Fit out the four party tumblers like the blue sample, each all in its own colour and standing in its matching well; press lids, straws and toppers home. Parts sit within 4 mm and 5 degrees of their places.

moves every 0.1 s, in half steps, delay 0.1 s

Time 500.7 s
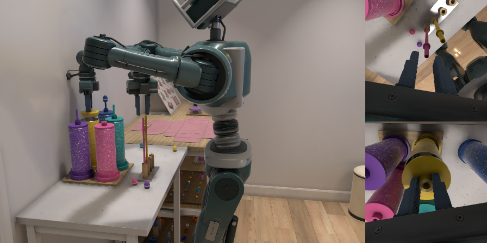C515 R406586609500600500490500600020e464526658 L466583580500600500593500536024e445518509

R500524500 L500554500
R500524500 L500540500500500500476
R500520500 L500520500
R500518500 L500508500
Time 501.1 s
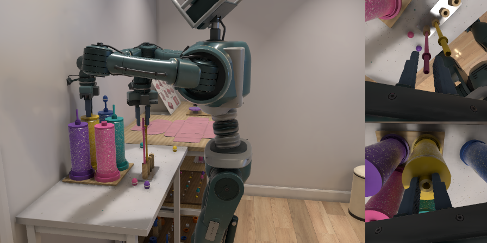C515 R406591609500600500490500600020e463529658 L467593580500600500593500536019e443524510

hold
R501512502
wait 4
R501516502
R501520502
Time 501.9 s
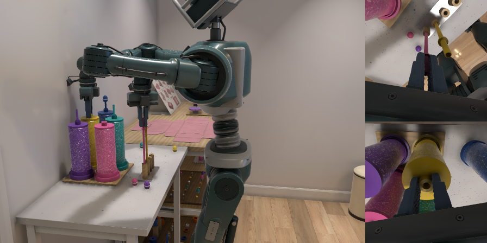C515 R406592608499600500490500600020e463529658 L467593580500600500593500536007e443524510

hold
hold
R501512502
R501508502501498497514
hold
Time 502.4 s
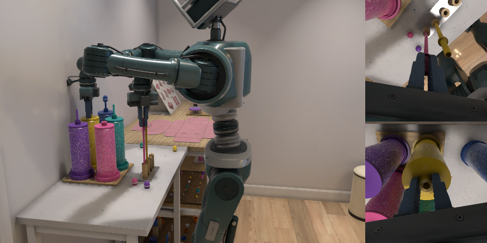C515 R406592608499600500490500600020e463530658 L467593580500600500593500536007e443524510

R501504502500500500500
hold
R499502503 L498498501
R498482501 L500480500
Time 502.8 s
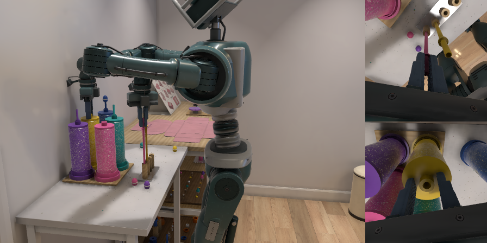C515 R406592608500600500490500599033e463530658 L467593580500600500593500536007e443524510

R502462503500500500510e504474502 L500456500e506468494
R512448511500502500500 L500424500
R525454524500504500500 L501402502
R544480543500506500500 L500390500500494500500
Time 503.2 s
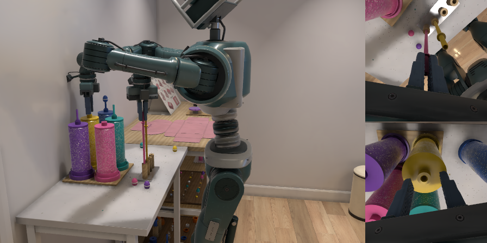C515 R407586609500600500490500600043e464526659 L466584580500600500593500536007e445519509

R560512561500508500500 L496390500500486500500
R568538570499508498500 L487390501500480500500e522444491
R569550572499508498500 L477392501499476498500e523446492
R567558571501508497500 L463400498499474498500e521454492
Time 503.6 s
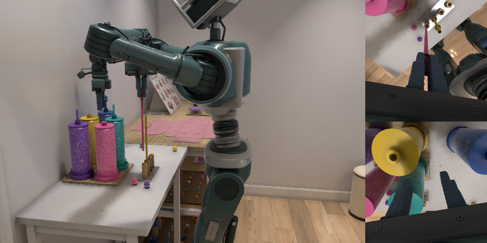C515 R418586621499600500495500600043e472525675 L465561580499600500590500544007e448508507

R562560572502508499500 L449406494500474500500e517464494
R560562576500508500500 L435414494500474500500e515470498
R555560579500508500500 L424424496500474500500e512478504
R550560582499508498500 L415436497500474500500e508482512
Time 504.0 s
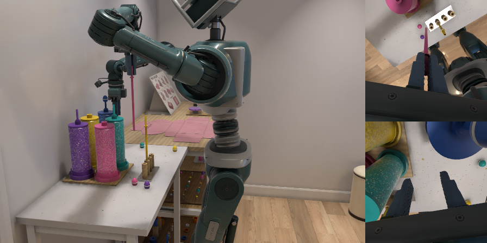C515 R431599636499600500501500600043e483529690 L455541579500600500580500560007e452500505

R545560583499508498500 L409446494498474501500e505486518
R543560586500510500500 L409458494499476503500e501490521
R541560587500510500500 L419476495499480503500e498496520
R537562588502508499500 L443502496501486502500
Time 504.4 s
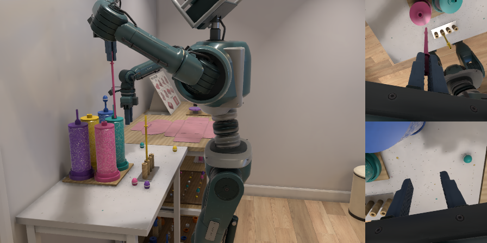C515 R441611654500600499507501600043e497534701 L437530578501600500568500574007e453497509

R533564586502508499500 L468522499
R530570585500508500500 L486520500
R527572575500508500500
R519566552
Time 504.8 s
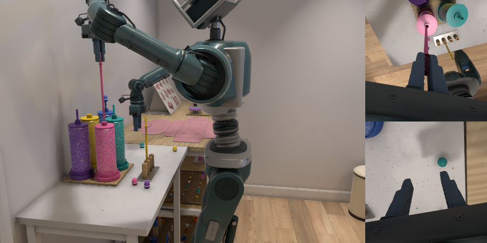C515 R448624672500600500513500599043e508539706 L428531578500600500563500578007e452499510

R510552527501504502500
R504530510
hold
hold
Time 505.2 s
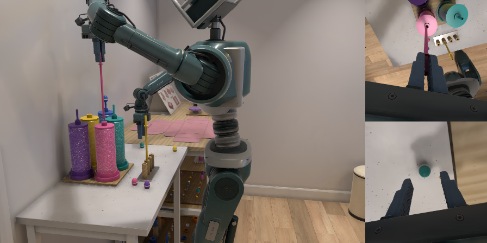C515 R451635679500600500516500599043e511543707 L428531578500600500563500578007e452499510

hold
L499506503
L499512506
L499516506
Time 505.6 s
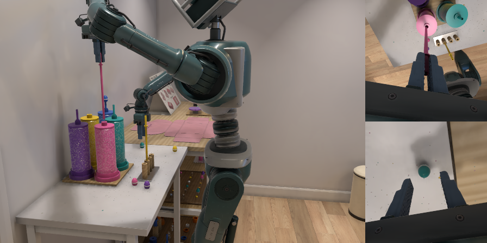C515 R451636679500600500516500599043e511543707 L428532578500600500563500578007e452499510

L499518503
L500518500
L500516500
hold
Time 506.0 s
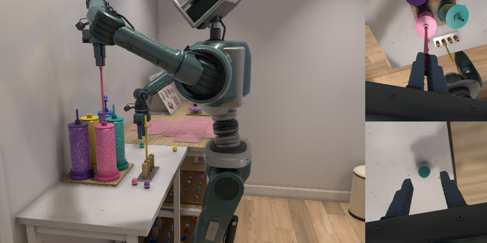C515 R451636679500600500516500599043e511543707 L428536579500600500563500577007e451500510

hold
hold
R498512497 L499518498
R497526495 L499542498
R498544497e477510491 L499572498
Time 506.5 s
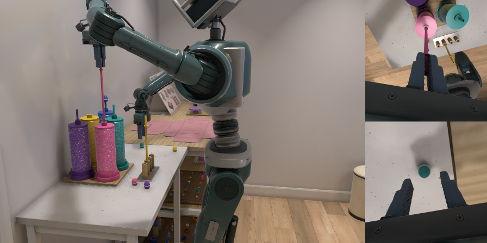C515 R450636679500600500516500599043e510543707 L428537579500600500563500577007e451501509

R499552498e476514489 L497592499
R499544498 L500602500
R502534499500500500468 L499606498498500501500e486540490
R500518500 L499606498e489540493
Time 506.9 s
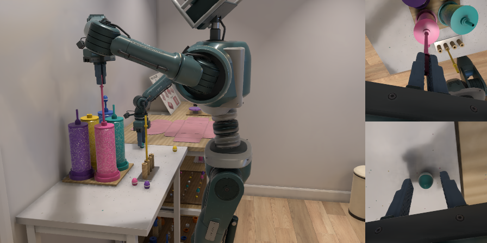C515 R450646678500600500516500599043e506546705 L428555579500600501563499577007e448509506

R500508500 L499602498e488542496
L499594498
L499582498
L499558498
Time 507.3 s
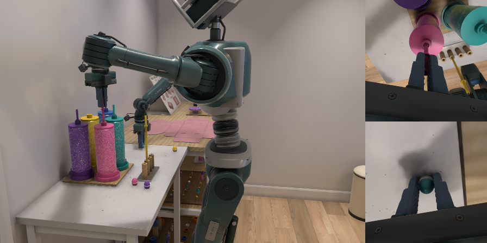C515 R450648678500600500516500599023e505547704 L428576578500600500564500577007e445518505

L499536498
L500524500
L499522498
L500514500
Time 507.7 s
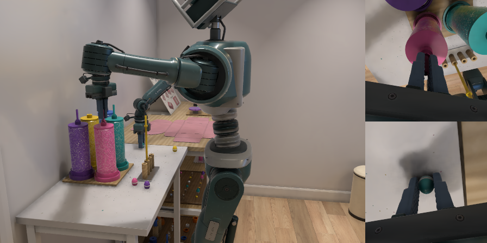C515 R450648678500600500516500599023e505547704 L428585578500600500563500577007e444523505

L501510497
hold
hold
hold
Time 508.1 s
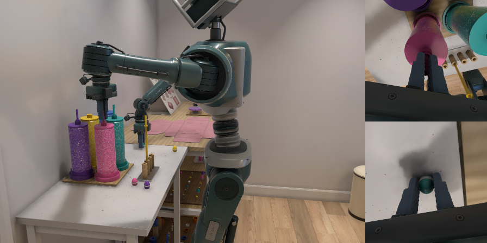C515 R450648678500600500516500599023e505547704 L428586578500600501564500577007e444523505

L498500501500500500500
hold
hold
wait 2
L499502498500500500514
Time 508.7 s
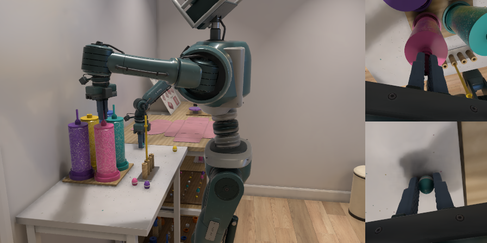C515 R450648678500600500516500599023e505547704 L428586578500600500563500577007e444523505

L499502498500500500513
hold
hold
R500494500 L500494500
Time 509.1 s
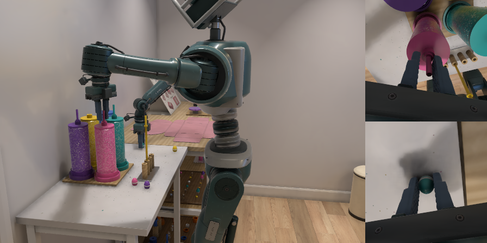C515 R450648678500600500516500599023e505547704 L428586578500600500563500577020e444523505

R501474497 L502480499
R499448491 L503464498
R495422477 L508448497
R491406463 L514448496498502501523
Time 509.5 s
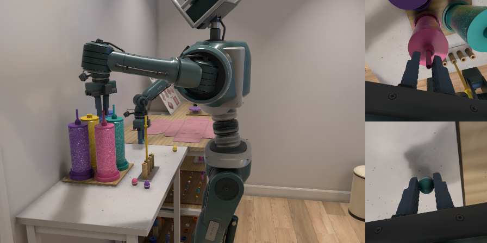C515 R450641677499600500516500599023e507545705 L429581578500600500563500577020e445521504

R488402451 L529476489497504499500
R486406440 L546512483499506498500
R483412432499498498500e470468490 L559544477500508500500
R483416428e463464483 L567566474500508500500
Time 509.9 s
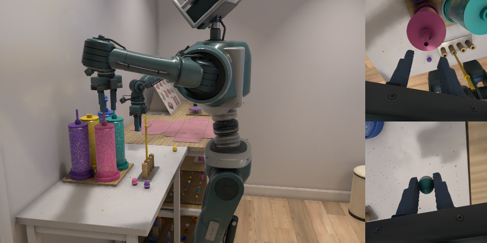C515 R447621666499600500516500599023e507539706 L436578575500600500566500575043e446519502

R483420425e458468479 L567578474500510500500
R481422422 L565582475500510500500
R479422419 L563582476500510500500
R479426419 L563584476500510500500
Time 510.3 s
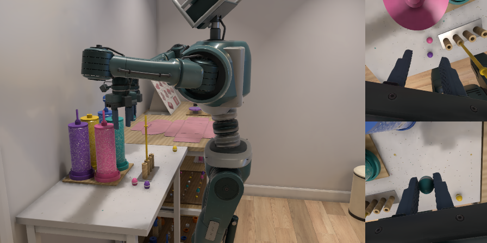C515 R444604651500600500516500599023e499532702 L450594570499600500571501570043e446525497

R480426416 L560586476500510500500e499538498
R478428417 L556588476500510500500
R478428417 L553590478500510500500
R478430417e449456442 L549592481500510500500
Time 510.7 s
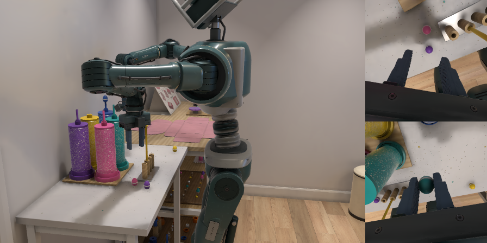C515 R439588633500600500516500599023e488525694 L462612565499600500576500565043e446533495

R478430412e449456435 L544594484500510500500
R479434414 L535590487500510500500
R479440414500500500500 L521574492
R481456425 L510550496
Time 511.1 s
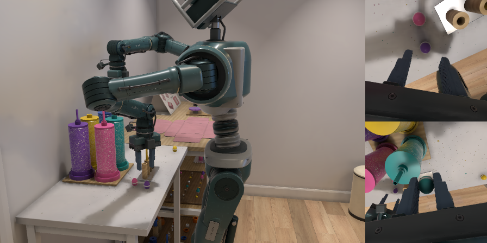C515 R435574615500600500516500599023e478517681 L471631562500600500580500559043e446546497

R485482443 L503524498
R491504468
R496510486 L498500501
hold
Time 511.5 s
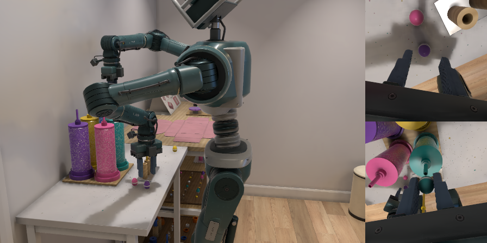C515 R433571605500600500516500599023e472515670 L472636562500600500580500559043e447550498

hold
hold
R501510502 L498512497
R501522502 L497526495
R499526503 L497544495
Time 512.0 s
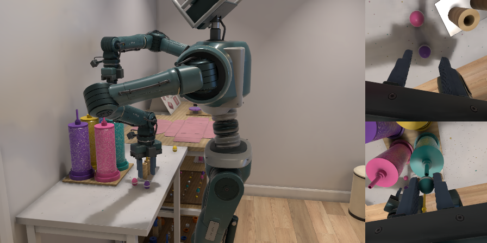C515 R433573605500600500516500599023e471515670 L471637562500600500580500559043e447551498

R498524501 L497552499
R500520500 L500546500
R500518500 L502534499500502500468
R500516500 L500518500
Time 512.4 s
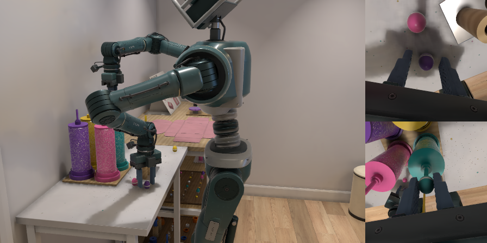C515 R433577605500600500516500599023e471518671 L471646561500600500580500559043e448556499

R500514500
R500508500
hold
hold
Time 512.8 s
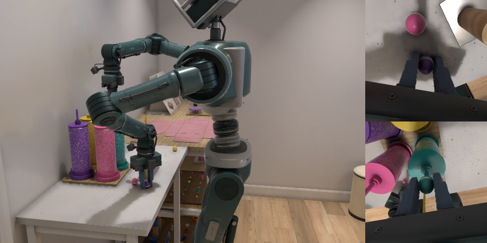C515 R432579605499600500516500599023e471519671 L471648562500600500581500559023e448557499

hold
hold
R500500500500500500500
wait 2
L500500500
R500500500500500500514
R500500500500500500513
hold
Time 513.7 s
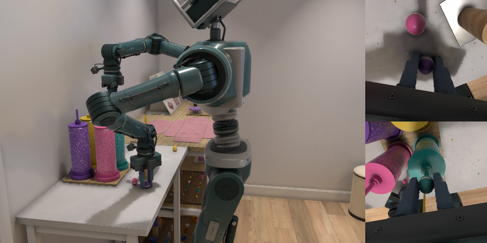C515 R432579605499600500516500599028e471519671 L471648561500600500581500559023e448557499

hold
R500492500 L499494498
R500474500 L496474498500498500500
R506452498 L484450494500496500500
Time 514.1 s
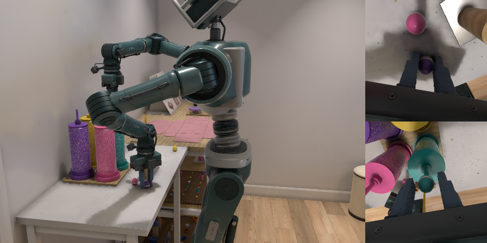C515 R432578605499600500516500599036e471518671 L471647561500600500581500559023e448557499

R519436493 L463430486500494500500
R539438483501500497488 L446420478500492500500
R565460468 L435420472500490500500
R586486457 L427424471499490498500
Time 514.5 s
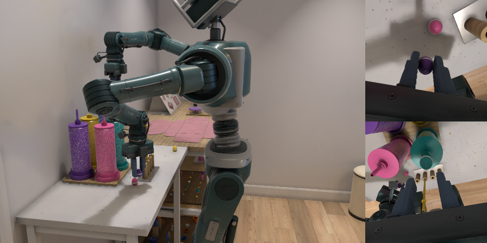C515 R438566602500600500516500599028e472513671 L462633558500600500578500563023e448547493

R600510453e501482490 L421426469499490498500
R600528453500500500500e496488483 L422428471500490500500
R595544456e489496476 L423426476500490500500
R581552463 L421424484500490500500
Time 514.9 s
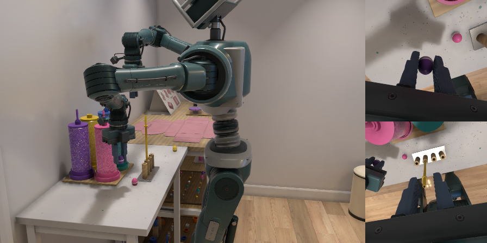C515 R458569593499600500516500599024e472509668 L446617552500600500573500568023e452536483

R552552477 L422422493500490500500
R524542489 L425424505500492500500
R507522496 L427422520500492500500
L432422531500490500500
